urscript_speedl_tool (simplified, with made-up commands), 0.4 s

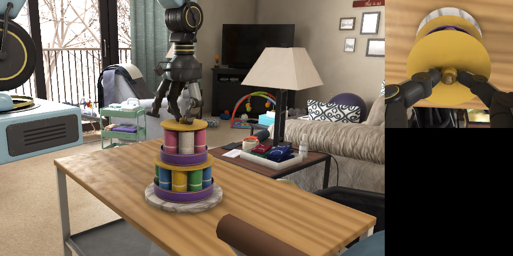R -23 217 1018, 0 100 0, -64 0 77, 24, tips 0 -25 175, 30 106 171, 0 22 178, -30 106 170. Camera 473, 0 24 97, 100 -1 0

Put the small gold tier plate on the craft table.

speedl(in_tool([-0.001, -0.002, -0.043, 0.00, 0.00, 0.00]), a=5)
rq_move(241)
set_thumb([0.000, 0.000, 0.000])
set_index([0.000, 0.000, 0.000])
set_middle([0.000, 0.000, 0.000])
set_ring([0.000, 0.000, 0.000])
